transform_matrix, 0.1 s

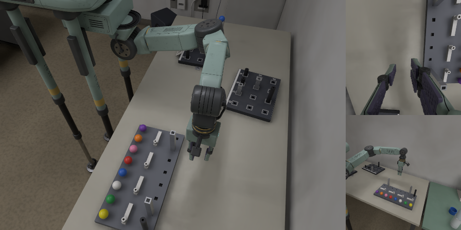R 622 -394 168, 0 0 -100, -100 4 0, 32. Base. Camera 667 -814 876, -19 60 -78, 96 28 -1
matrix: -0.045 -0.999 0.003 0.622 -0.999 0.045 0.005 -0.394 -0.005 -0.002 -1.000 0.168; gripper: 0.032
base: 0.000 0.000 0.000

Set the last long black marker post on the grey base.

matrix: -0.036 -0.999 0.003 0.598 -0.999 0.036 0.005 -0.443 -0.005 -0.002 -1.000 0.169
